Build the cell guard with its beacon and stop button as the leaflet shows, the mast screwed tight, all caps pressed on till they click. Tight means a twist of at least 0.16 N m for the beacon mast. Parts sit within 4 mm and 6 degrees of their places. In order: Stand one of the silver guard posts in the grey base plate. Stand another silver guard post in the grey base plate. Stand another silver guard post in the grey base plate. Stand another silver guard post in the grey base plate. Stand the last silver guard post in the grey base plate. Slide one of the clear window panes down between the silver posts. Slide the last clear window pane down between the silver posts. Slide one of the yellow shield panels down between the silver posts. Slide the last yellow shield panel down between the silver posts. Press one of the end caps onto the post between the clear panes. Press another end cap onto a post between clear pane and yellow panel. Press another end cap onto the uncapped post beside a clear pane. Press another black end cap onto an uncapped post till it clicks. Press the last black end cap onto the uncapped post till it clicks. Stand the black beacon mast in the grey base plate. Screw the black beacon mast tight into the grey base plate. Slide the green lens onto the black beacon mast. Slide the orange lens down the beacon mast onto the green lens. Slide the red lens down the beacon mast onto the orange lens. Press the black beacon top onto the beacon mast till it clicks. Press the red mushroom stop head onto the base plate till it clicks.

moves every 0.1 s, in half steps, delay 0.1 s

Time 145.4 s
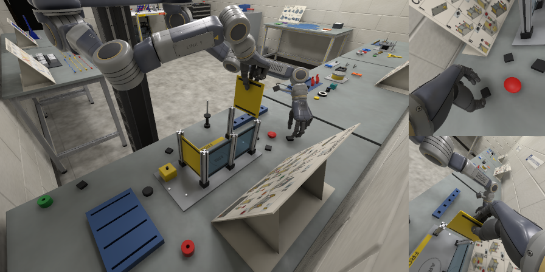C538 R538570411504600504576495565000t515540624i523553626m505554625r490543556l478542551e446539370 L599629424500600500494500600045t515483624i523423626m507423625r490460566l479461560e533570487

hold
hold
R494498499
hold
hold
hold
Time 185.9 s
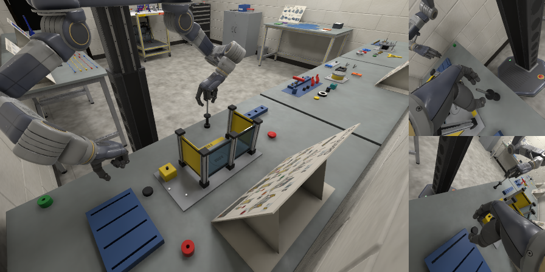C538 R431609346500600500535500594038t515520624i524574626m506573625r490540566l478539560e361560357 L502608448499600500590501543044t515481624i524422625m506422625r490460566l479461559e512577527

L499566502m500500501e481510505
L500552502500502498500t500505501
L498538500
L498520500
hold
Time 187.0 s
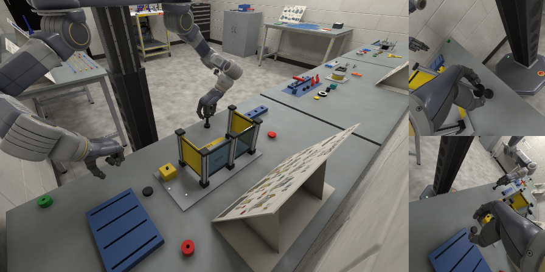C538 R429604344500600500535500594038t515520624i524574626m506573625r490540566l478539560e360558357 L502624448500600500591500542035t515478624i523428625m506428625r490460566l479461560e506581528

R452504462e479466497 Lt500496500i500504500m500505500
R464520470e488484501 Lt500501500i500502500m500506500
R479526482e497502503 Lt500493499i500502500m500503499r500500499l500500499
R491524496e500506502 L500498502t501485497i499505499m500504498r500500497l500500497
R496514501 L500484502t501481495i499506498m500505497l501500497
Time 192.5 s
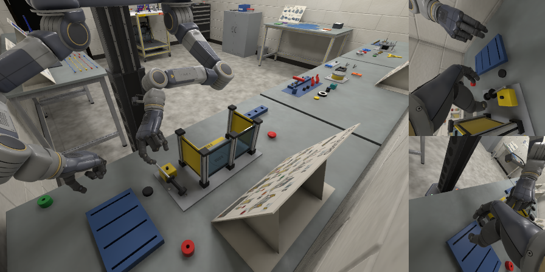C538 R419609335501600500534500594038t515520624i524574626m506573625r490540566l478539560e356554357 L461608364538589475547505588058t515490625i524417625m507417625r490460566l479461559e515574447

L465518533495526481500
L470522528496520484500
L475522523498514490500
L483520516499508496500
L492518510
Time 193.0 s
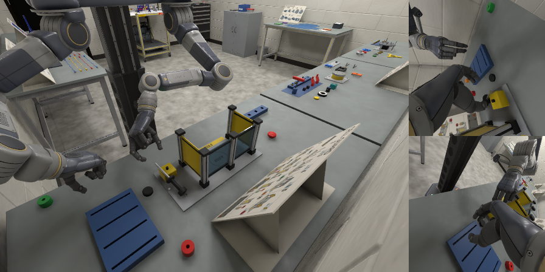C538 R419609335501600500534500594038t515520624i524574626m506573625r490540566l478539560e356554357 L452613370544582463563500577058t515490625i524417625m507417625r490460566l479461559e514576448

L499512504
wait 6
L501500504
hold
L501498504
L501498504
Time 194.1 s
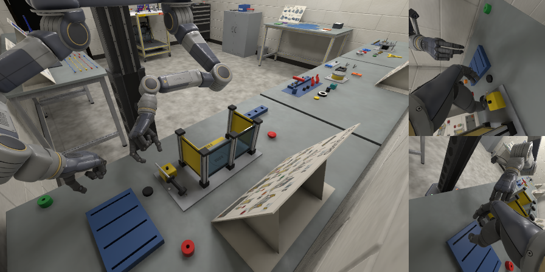C538 R419609335501600500534500594038t515520624i524574626m506573625r490540566l478539560e356554357 L452616371544582463564500577058t515490625i524417625m507417625r490460566l479461559e514577449

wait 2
Lt500501500i500498500m500502499
Lt500506501i498491501m499516493
Lt500514500i495484500m498530478
Lt500519498i494484499m499534463
Lt500516498i494487498m501521463
hold
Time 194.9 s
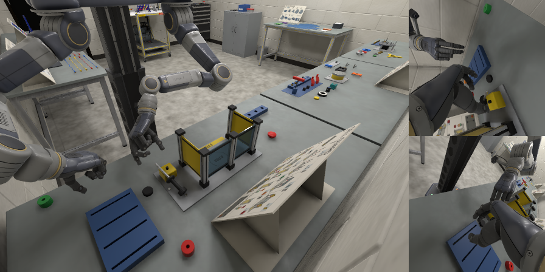C538 R419609335501600500534500594038t515520624i524574626m506573625r490540566l478539560e356554357 L452616371544582463564500577063t515503625i519401626m505449602r490460566l479461559e514577449

Lm501502490
Lm500501494
Lm500500495
hold
hold
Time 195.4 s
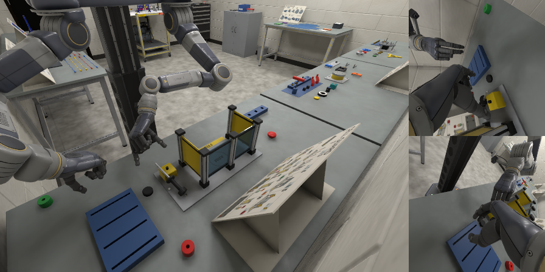C538 R419609335501600500534500594038t515520624i524574626m506573625r490540566l478539560e356554357 L452616371544582463564500577071t515512623i516396624m506457575r490460566l479461559e514577449

L502500501t500493502i499502501
L502504501t500484502i499511501
L504506499t500484501i500512501e503494497
L506508499t500489500i500512500
L508510498500500498500t500491499i500510499
L508512498t500488500i500511500
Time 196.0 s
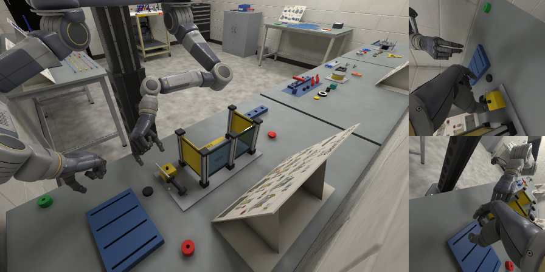C538 R419609335501600500534500594038t515520624i524574626m506573625r490540566l478539560e356554357 L453617370544582463564500577048t515496625i515410626m506457574r490460566l479461559e515577449

L507510496t500488500i500512500
L507510496t500489500i500512500
L507512496500502500500t500491500i500512500
L507512496t500492500i500505500
L508510498t500498500i500504500
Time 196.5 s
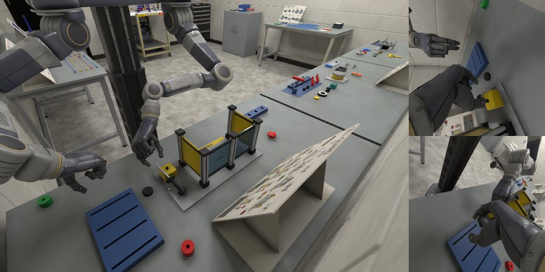C538 R419609335501600500534500594038t515520624i524574626m506573625r490540566l478539560e356554357 L455621369544582463564500577022t515479625i515428625m506457574r490460566l479461559e515577450

L506510499i500501500
L506510499t500496499i500507499
L504510499t500498500i500501500
L504508499t501493499i501506499r500500499
L504506499t500500501i500498500r500499500
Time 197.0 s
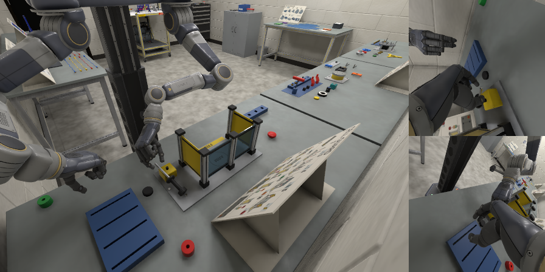C538 R419609335501600500534500594038t515520624i524574626m506573625r490540566l478539560e356554357 L457624368544582463565500576014t515474624i515434625m506457574r490460566l479461559e515578451

L504504499t500501500r500500501
L502502501r500500501
L502502501
hold
hold
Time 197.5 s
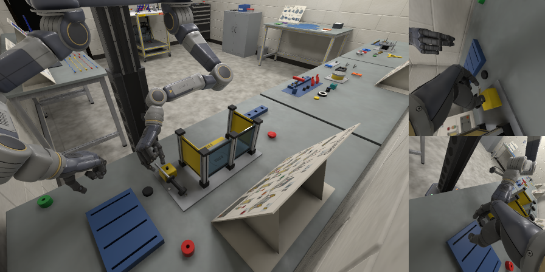C538 R419609335501600500534500594038t515520624i524574626m506573625r490540566l478539560e356554357 L457625367544582463565500576015t515474624i516432625m506457574r490460566l479461559e515578452

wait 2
Lt500495500i500504500
L498498500
Li500504500
L500500502t500496500i500504500
Li500504500
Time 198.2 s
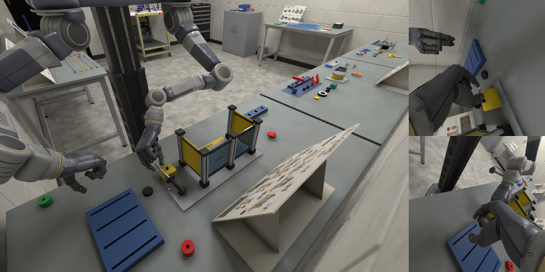C538 R419609335501600500534500594038t515520624i524574626m506573625r490540566l478539560e356554357 L457625367544582463565500576008t515469624i516436625m506457574r490460566l479461559e515578451

Lt500497500i500504500
Lt500496500i500504500
Li500504500
Lt500496500i501505500
Lt500496500i501505500
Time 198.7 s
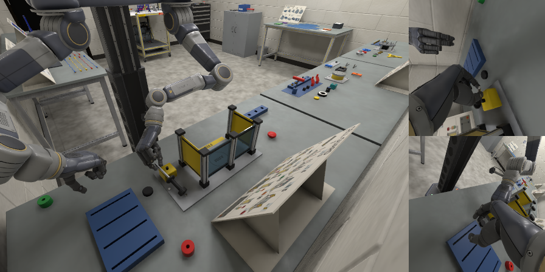C538 R419609335501600500534500594038t515520624i524574626m506573625r490540566l478539560e356554357 L457625367544582463565500576000t515464624i516442626m506457574r490460566l479461559e515578452

Lt499500500i500501500
Lt500496498i500505498m500500499r500500499l500500499
Lt501493497i501507497m500500497r500500497l501500497
L500498502
L500494502t501492498m500500497r500500497l501500497
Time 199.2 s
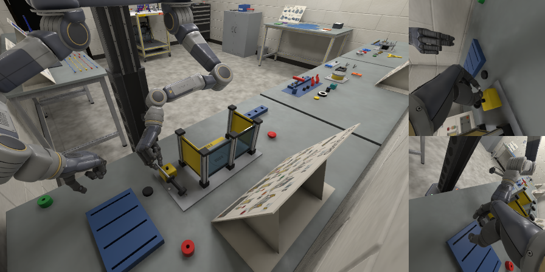C538 R419609335501600500534500594038t515520624i524574626m506573625r490540566l478539560e356554357 L457625367544582463565500576000t515463624i516444625m506456572r490460564l479461558e515578452

L502490501m500500497r500500497l500500497
L504484499m500500497r500500497
L505478497
L509472496i501507498m500500497r500499497l500499498
L513468493
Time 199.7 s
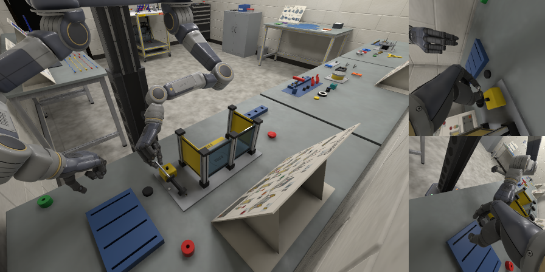C538 R419609335501600500534500594038t515520624i524574626m506573625r490540566l478539560e356554357 L458622366544582463565500576000t515463624i516444625m506456568r490460560l479461554e516577451

L516468490e514478488
L518468488m500499498r500499499l500499499e514476488
L520470487e512478491
L520472487e511480493
L518476488e511482493
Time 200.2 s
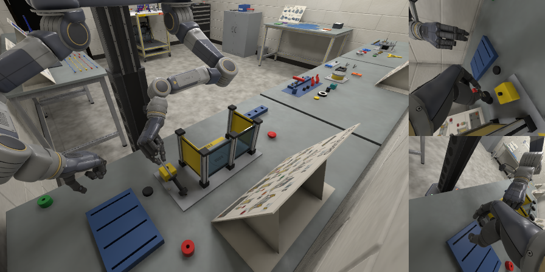C538 R419609335501600500534500594038t515520624i524574626m506573625r490540566l478539560e356554357 L463613362544582463565500576000t515463624i516444625m506455565r490459558l478459552e519571448

L518478488
L516482490
L513486493
L507492496
hold
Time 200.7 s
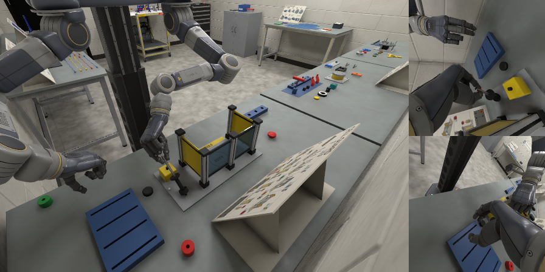C538 R419609335501600500534500594038t515520624i524574626m506573625r490540566l478539560e356554357 L467609358544582463565500576000t515463624i516444625m506455565r490458558l478459552e521567447

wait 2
Lt502489497i502511496r499499499
L501498504t502486496i502514495m500500499l500499500
L502492501500496502500t502486495l500499499
L503486497501492504500m500500499r500499499
L504482493500488508500m500500499
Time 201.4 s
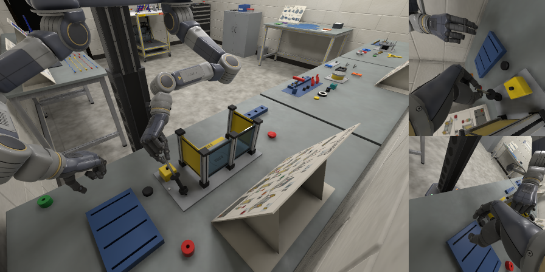C538 R419609335501600500534500594038t515520624i524574626m506573625r490540566l478539560e356554357 L468608358544582464563500578000t516462624i516444626m506455564r490458557l478458551e521567447

L508480490501484512500
L511478487504480516500
L512478483504476518500
L518480481503472522500
L522480480504468524500
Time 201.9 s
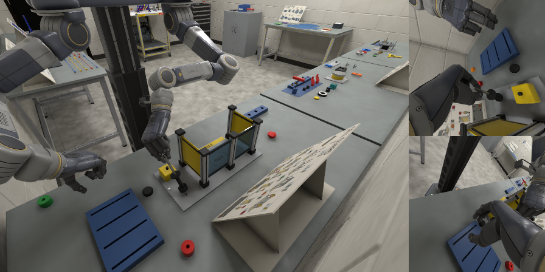C538 R419609335501600500534500594038t515520624i524574626m506573625r490540566l478539560e356554357 L470603354538589474547505588000t516462624i516444626m506455563r490457556l478458551e519567444

L524484480504466524500e490496486
L526486479504466524500
L528490481504466524500
L529492485504466524500
L528496489503470522500
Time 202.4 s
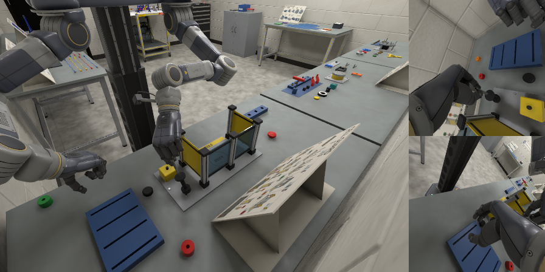C538 R419609335501600500534500594038t515520624i524574626m506573625r490540566l478539560e356554357 L477600348521597488514509599000t516462624i516444626m506455563r490457556l478458551e517567442

L527498492503472520500
L525498492503474520500
L521498493504478518500
L518500498503482512500
L514500499502486508500
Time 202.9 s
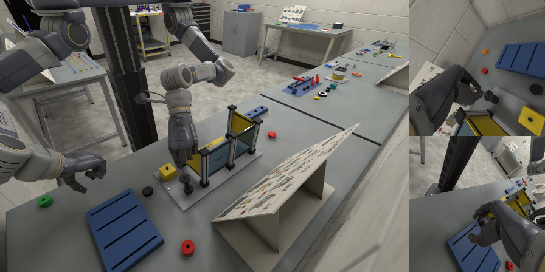C538 R419609335501600500534500594038t515520624i524574626m506573625r490540566l478539560e356554357 L483600345505600496488505599000t516462624i516444626m506455563r490457556l478458551e515568441

L510498500501490506500
L504496501499494504500
L503498503
hold
L501500504500500500500
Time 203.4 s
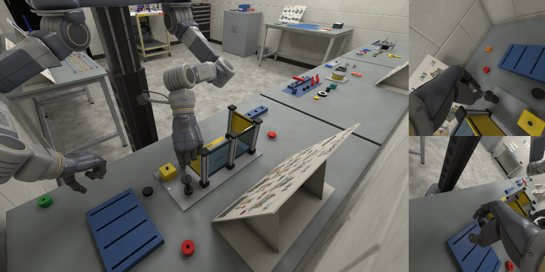C538 R419609335501600500534500594038t515520624i524574626m506573625r490540566l478539560e356554357 L484600345501600496482504598000t516462624i516444626m506455563r490457556l478458551e515569441

hold
hold
hold
L501500504496500511500e507504511
L501504506492502518500
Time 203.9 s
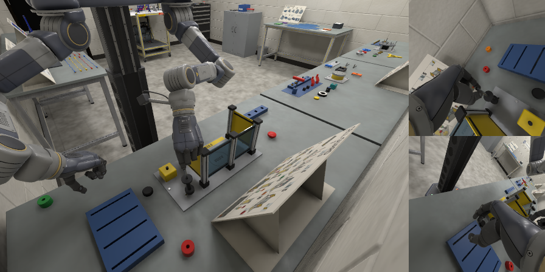C538 R419609335501600500534500594038t515520624i524574626m506573625r490540566l478539560e356554357 L484600345500600496482504598000t516462624i516444626m506455563r490457556l478458551e515569441

L503504505493502512500
L501502504497500505500
hold
hold
L500498502
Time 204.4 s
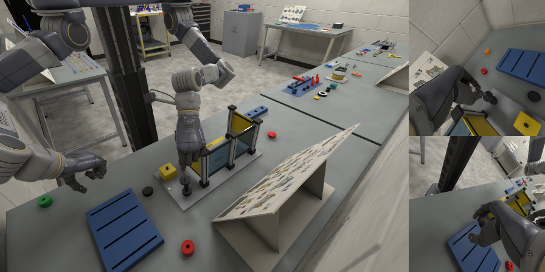C538 R419609335501600500534500594038t515520624i524574626m506573625r490540566l478539560e356554357 L484601345492599493482506598000t516462624i516444626m506455563r490457556l478458551e516572445

hold
hold
L503498503499500502500
L503500505497500505500
L501502506497500505500i503515494r500500499
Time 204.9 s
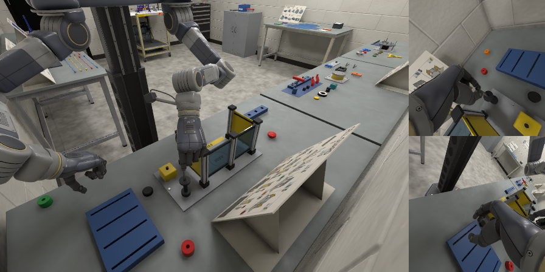C538 R419609335501600500534500594038t515520624i524574626m506573625r490540566l478539560e356554357 L485601345491599492482506598000t516462624i516444626m506455563r490457556l478458551e516572445

L501502504
L500504502
L499506502
L499504502
L501504504
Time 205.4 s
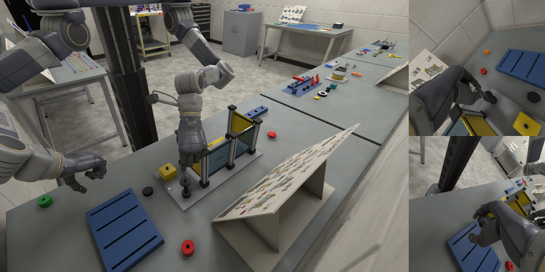C538 R419609335501600500534500594038t515520624i524574626m506573625r490540566l478539560e356554357 L485603345489599491482507598000t516462624i517445626m506455563r490457556l478458551e516573447

L501504504
L501504504
hold
hold
L500500502
L500498502
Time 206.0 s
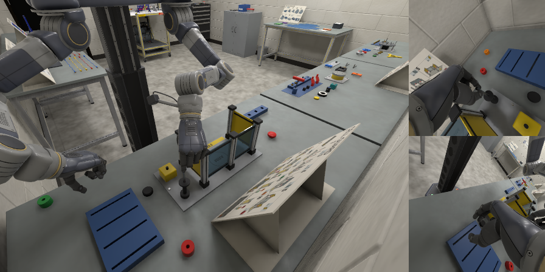C538 R419609336501600500534500594038t515520624i524574626m506573625r490540566l478539560e356554357 L485603345489599491482507598000t516462624i517445626m506455563r490457556l478458551e516574447

L499496502
L499494504
L501494504500500498500
Lt503487495
L499496502501500498500
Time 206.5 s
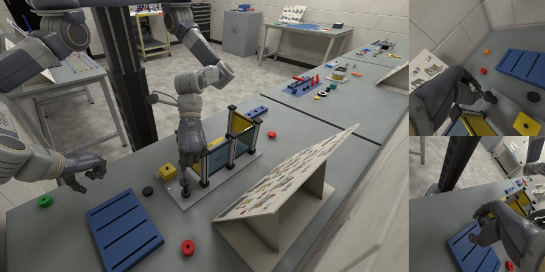C538 R419609335501600500534499594038t515520624i524574626m506573625r490540566l478539560e356554357 L485603345490599491481507598000t516462624i517445626m506455563r490457556l478458551e516573447

hold
L500498502500500498500
L500498502500500498500
hold
hold
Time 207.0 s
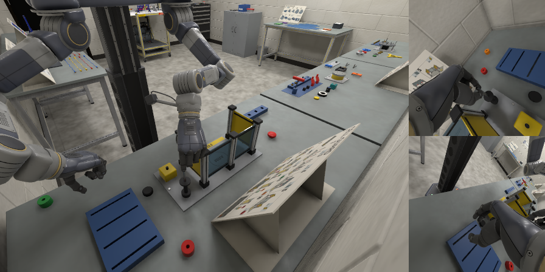C538 R419609335501600500534500594038t515520624i524574626m506573625r490540566l478539560e356554357 L485603345491599492482506598000t516462624i517445626m506455563r490457556l478458551e516573446

hold
L501500504
L503502503
hold
L500502502
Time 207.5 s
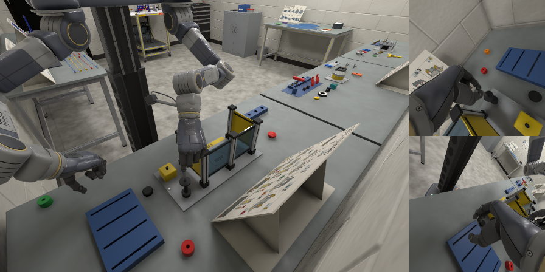C538 R419609335501600500534500594038t515520624i524574626m506573625r490540566l478539560e356554357 L485603345492599492482506598000t516462624i517445626m506455563r490457556l478458551e516573446

L499504502
hold
L501502504
L501504504
hold
hold
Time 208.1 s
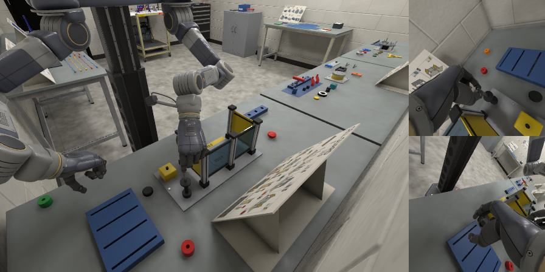C538 R419609336501600500534500594038t515520624i524574626m506573625r490540566l478539560e356554357 L485604345491599492482507598000t516462624i517445625m506455563r490457556l478458551e515573446

L501502504500508500500
L501502504500518500500
L500504502502526500500
L500504502500534500500
L500502502500536500500e513486501
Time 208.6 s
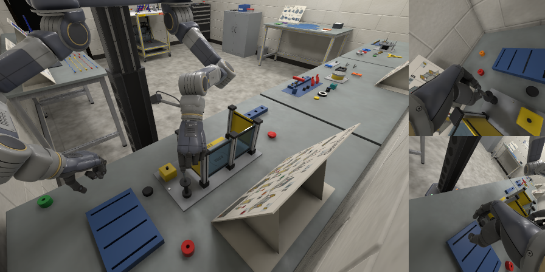C538 R419609336501600500534500594038t515520624i524574626m506573625r490540566l478539560e356554357 L485604345490599494497506600000t517462624i517445625m506455563r490457556l478458551e517572446

L502502501500536500500
L502504501500538500500
L500502502500538500500
L500502502500536500500
L500502502500536500500
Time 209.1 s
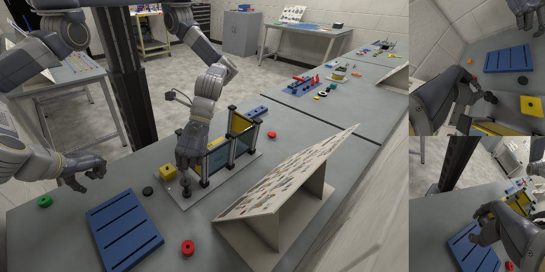C538 R419609335501600500534500594038t515520624i524574626m506573625r490540566l478539560e356554357 L485604345489599497531506595000t519462624i517445625m506455563r490457556l478458551e519569445

L500502502500534500500
L499502504500530500500
L499502504500522500500
L500502502500516500500t498487496
hold
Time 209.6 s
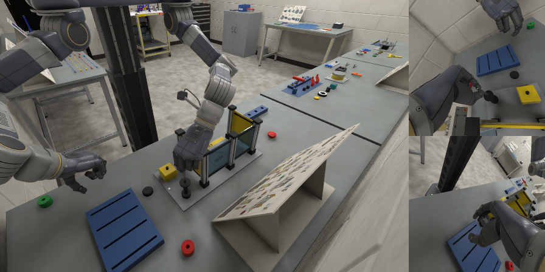C538 R419609335501600500534499594038t515520624i524574626m506573625r490540566l478539560e356554357 L485604345489599500554506584000t519462624i517444626m506455563r490457556l478458551e517566442

L499498504498504500500
hold
L499500504500500500500
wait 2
Rt500497500i500503500m500504500 Lt498491497i501511496
R501492504 L501502504t499497499i500504499
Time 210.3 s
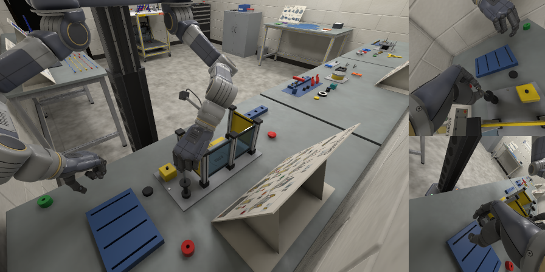C538 R419609335501600500534500594038t515520624i524574626m506573625r490540566l478539560e356554358 L485604345488599500557507582000t519462624i517444626m506455563r490457556l478458551e517566441

R509478504 Lt500501500i500499500
R522462505 L501498504t500502500i500498500
R546454510 L501478504t500503500i500497500e507486496
R569452514 L503452503t500504500i500496500e513474493
R592454517 L516430508t499511500i500489499m500502503r500502504l500502504
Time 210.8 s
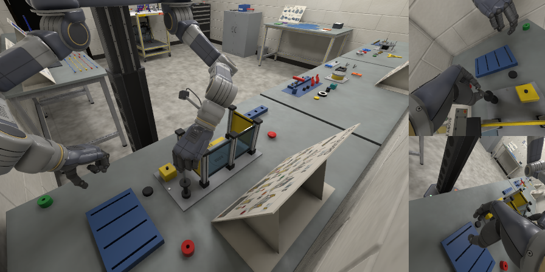C538 R424602336501600500534500594045t515517624i524577626m506577625r490540566l478539560e358552355 L485602345488599500557506582001t518464624i516442626m506455563r490457556l478458551e518565441

R607458519e580476464 L537422516500498500500t498510500i499491500m500502505r500501504l500501503
R616466522e591476468 L570438526500496498500t498507500m500501508r500502507l501502505
R618472521500502500500e597484477 L602460537501494498500t498503500i499498500m500500506l501500503
R614480520e597486485 L616476546501492498500m500500502r500501505l500500503
R607486519e597484491 L619486552501492496500m500500502r500500502l500500502
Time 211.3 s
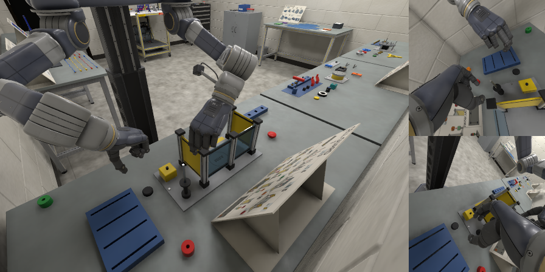C538 R453592340500600501535499594045t515517624i524577626m506577625r490540566l478539560e380546347 L500586350490599500554506584016t516475624i516431626m506457571r490460563l479460556e525558445

R595492518e590484497 L616494556501492496500t499500500m500500502r500500502
R582498515 L611500562501492496500l500500501
R567504513 L607504567501490496500m500499502l500500501
R552508510 L602510574501490496500e524500556
R533512509 L598514581501490496500
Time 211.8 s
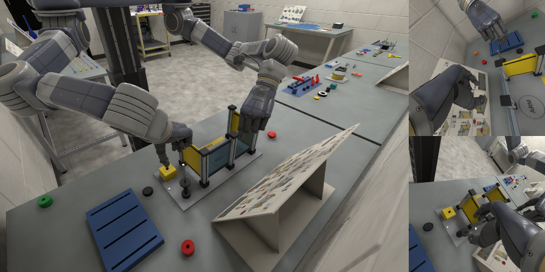C538 R479590344500600501535499594045t515517624i524577626m506577625r490540566l478539560e403543347 L532585365493600500547503588017t515475624i515431625m506457573r490460566l478460558e534558459

R518514506498500500500 L593516587501490496500
R507510502 L584520591501492496500l501501501
L578526594501492496500e507512564
L572532594501492496500
L565536591501492496500
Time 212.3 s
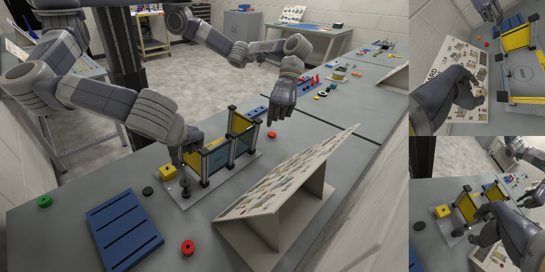C538 R484593345499600500535500594045t515517624i524577626m506577625r490540566l478539560e409543348 L558591389497600500539502592017t515475624i515431625m506456574r490460566l479461560e537562477

R499500502 L554538582501494496500
L543542568501496498500
L531544550501496498500
L521542534
R496498501 L511534520e496504509
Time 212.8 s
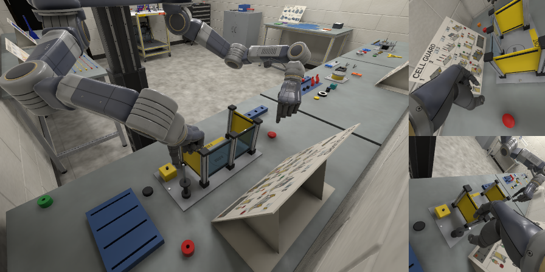C538 R485593345499600500535500594045t515517624i524577626m506577625r490540566l478539560e409544348 L572602410500600500534500594017t515475624i515431625m506456574r490460566l479461560e535567489

L502526510
L499514504
hold
L498498500
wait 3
L496498501
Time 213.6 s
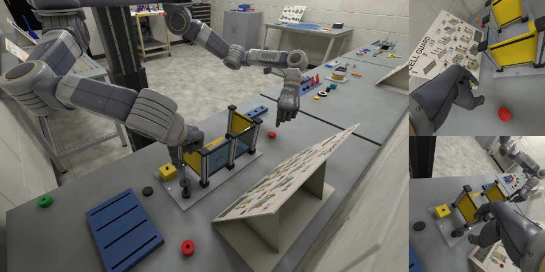C538 R484593345499600500535500594045t515517624i524577626m506577625r490540566l478539560e409544348 L574609412500600500534500594017t515475624i515431625m506456574r490460566l479461560e534569491

L494496499
hold
hold
hold
R496522501t500501500i500499500m500499500
R496546499
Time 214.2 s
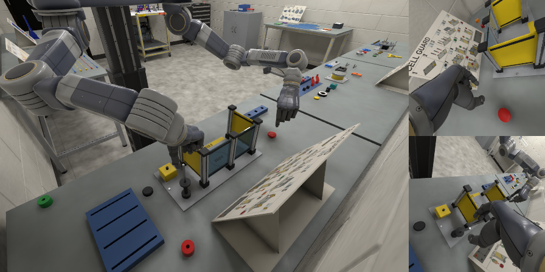C538 R484593345499600500535500594045t515517624i524577626m506577625r490540566l478539560e409544348 L574608412500600500534500594017t515475624i515431625m506456574r490460566l479461560e534569491

R496566499500502498500
R498576500
R498576500e513528511
R499566502e517520510
R496552501
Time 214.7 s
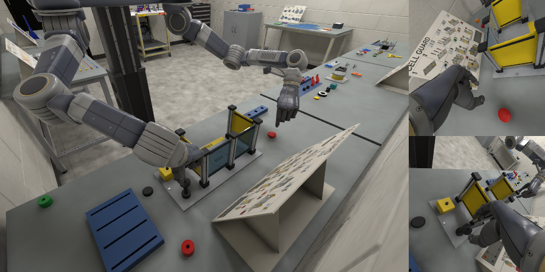C538 R484611345500600500536500593043t515518624i524576626m506576625r490540566l478539560e410552350 L574608412500600500534500594017t515475624i515431625m506456574r490460566l479461560e534569491

R496538501
R496518501
R499504502
hold
hold
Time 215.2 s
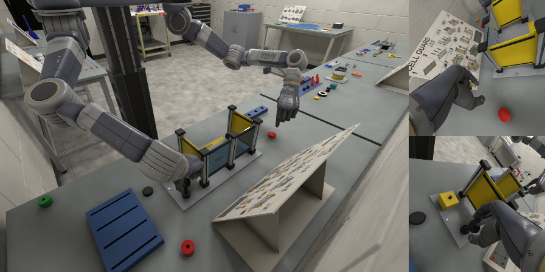C538 R484620345500600500536500593043t515518624i524576626m506576625r490540566l478539560e411555352 L574608412500600500534500594017t515475624i515431625m506456574r490460566l479461560e534569491

hold
Rt500505500i500494500m500496500
hold
R496498501500498500500t500505500i500494500m500496500
Rt500504500i500494500m500496501
Rt500499500i500496500m500496501
R498498500500508500500i499499500m500495500
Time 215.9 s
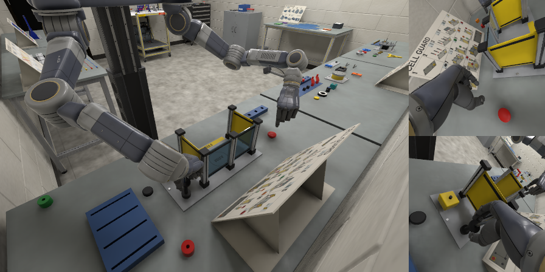C538 R484620345500600500535500594033t515523625i524569626m506571625r490540566l478539560e411555352 L574608412500600500534500594017t515475624i515431625m506456574r490460566l479461560e534569491

R498500500500546500500i499500499m500494499
R496500499500584500500t500503499i499496499m500498499e405526490
R494498499500600500500t501510498i499493498m500496498r500500499l501500499
R494498499500602500500t502517497i499490498m500493497r500500497l501500497e404518502
R496498499500594498500t503519495i499488497m499489496
